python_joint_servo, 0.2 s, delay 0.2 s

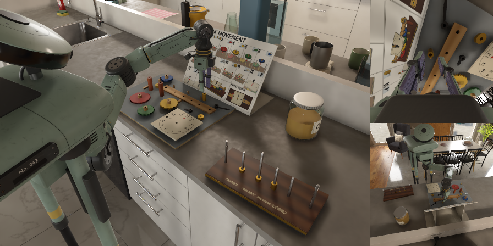R joints -29 105 77 70 -101 -107 39, 813 -77 89, -1 -1 -100, -99 -12 1, 32. Torso joints 615. Base. Camera -159 -618 719, 66 45 -60, 53 -85 -5
arm.servo_j([-0.509, 1.836, 1.351, 1.221, -1.764, -1.863, 0.681])
arm.gripper.move(0.032)
torso.move(0.615)
base.move(0.000, 0.000, 0.000)

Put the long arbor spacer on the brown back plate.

arm.servo_j([-0.513, 1.813, 1.358, 1.243, -1.741, -1.844, 0.683])
